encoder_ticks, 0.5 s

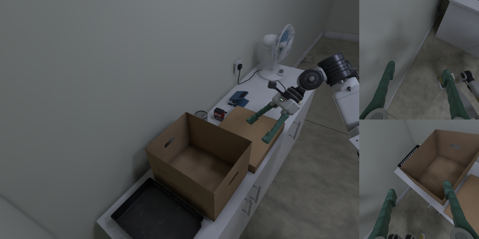R joints 93 106 -5 135 -73 23 -38, 460 -461 384, 72 20 -66, 8 -98 -20, 124. L joints 61 133 18 144 -55 38 -42, 392 369 335, 40 -8 -91, -43 -90 -11, 124. Torso joints 290. Camera 748 120 1018, 1 -74 -67, -99 9 -11
3111,3257,1986,3580,1213,2306,1614,124,2746,3558,2251,3683,1427,2482,1570,124,290

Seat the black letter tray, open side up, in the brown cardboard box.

3243,3133,1799,3515,1230,2231,1565,124,2746,3559,2252,3682,1427,2483,1570,124,289
